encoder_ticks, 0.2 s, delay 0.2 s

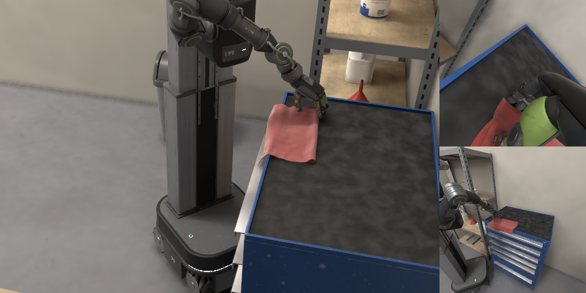R joints 144 22 40 120 -77 -19 39, 433 68 976, 0 1 -100, 70 72 1, 46, tips 16 18 113, 25 80 114, 6 81 114, -11 80 111, -28 80 98. Torso joints 774. Camera 1634 -1031 1976, -68 44 -58, 53 85 2
3690,2300,2500,3412,1170,1831,2488,46,16,18,113,25,80,114,6,81,114,-11,80,111,-28,80,98,774

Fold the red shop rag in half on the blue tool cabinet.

3692,2307,2501,3414,1175,1827,2480,35,16,22,113,25,79,114,6,80,114,-11,78,111,-28,79,98,774
